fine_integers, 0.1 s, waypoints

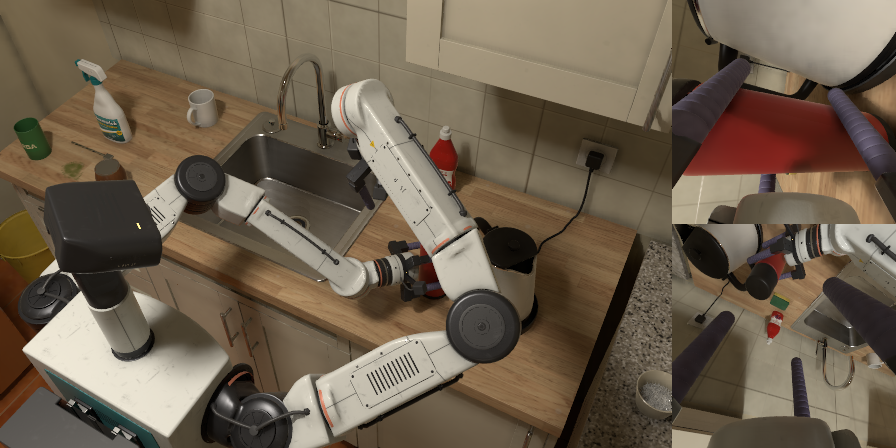R 580 -200 427, 34 -5 -94, -90 27 -34, 114. L 691 -293 118, 74 -65 -15, -43 -30 -85, 101. Camera -250 -617 1328, 56 38 -74, 50 -86 -6
58032,-19954,42658,-17249,22918,-3629,11352,69110,-29281,11771,-14279,17257,-18992,10135

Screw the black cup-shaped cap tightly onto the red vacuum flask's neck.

58099,-19948,42705,-17242,22921,-3632,11352,69136,-29341,11770,-14256,17289,-18938,11344
